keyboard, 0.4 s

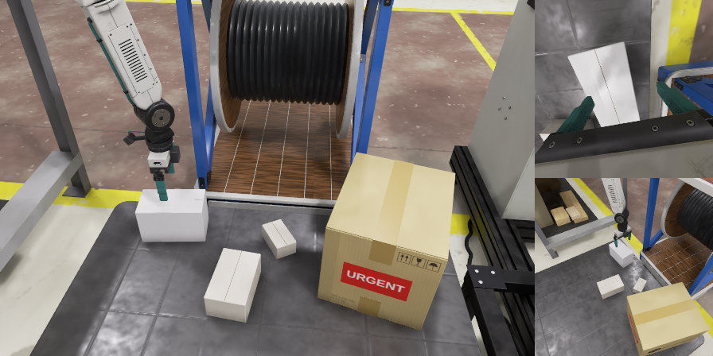R -276 745 932, 0 100 0, -2 0 100, 110. Camera 1049, 0 62 79, 100 0 0

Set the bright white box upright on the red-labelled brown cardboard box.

> d2 s8
